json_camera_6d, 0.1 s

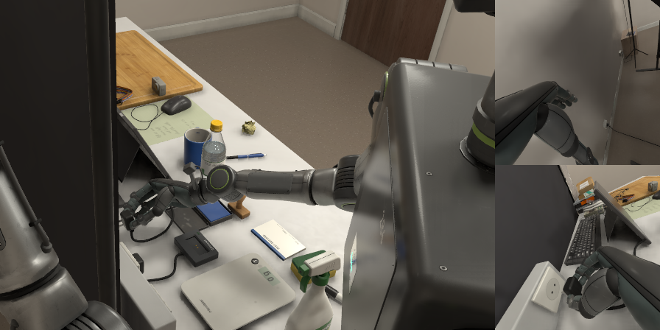R -274 127 1439, -74 66 -12, -51 -43 75, 30, tips 19 33 148, 25 80 149, 5 80 149, -15 73 145, -33 75 130. L -443 69 744, -11 81 58, 98 18 -7, 114, tips 18 13 147, 25 -124 148, 5 -124 149, -15 -125 145, -33 -123 122. Camera 1787, 11 -81 -58
{"right": {"position": [-0.274, 0.127, 1.439], "rotation": [-0.440, -0.616, -0.653, -0.507, -0.429, 0.747], "gripper": 0.030, "thumb": [0.019, 0.033, 0.148], "index": [0.025, 0.080, 0.149], "middle": [0.005, 0.080, 0.149], "ring": [-0.015, 0.073, 0.145], "little": [-0.033, 0.075, 0.130]}, "left": {"position": [-0.443, 0.069, 0.744], "rotation": [0.157, -0.558, 0.815, 0.982, 0.176, -0.069], "gripper": 0.114, "thumb": [0.018, 0.013, 0.147], "index": [0.025, -0.124, 0.148], "middle": [0.005, -0.124, 0.149], "ring": [-0.015, -0.125, 0.145], "little": [-0.033, -0.123, 0.122]}}

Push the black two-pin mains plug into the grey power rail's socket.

{"right": {"position": [-0.279, 0.129, 1.438], "rotation": [-0.366, -0.624, -0.690, -0.549, -0.454, 0.702], "gripper": 0.015, "thumb": [0.021, 0.067, 0.135], "index": [0.024, 0.058, 0.142], "middle": [0.006, 0.067, 0.144], "ring": [-0.015, 0.073, 0.145], "little": [-0.033, 0.075, 0.130]}, "left": {"position": [-0.443, 0.069, 0.744], "rotation": [0.157, -0.559, 0.814, 0.982, 0.177, -0.068], "gripper": 0.114, "thumb": [0.018, 0.013, 0.147], "index": [0.025, -0.124, 0.148], "middle": [0.005, -0.124, 0.149], "ring": [-0.015, -0.125, 0.145], "little": [-0.033, -0.123, 0.122]}}
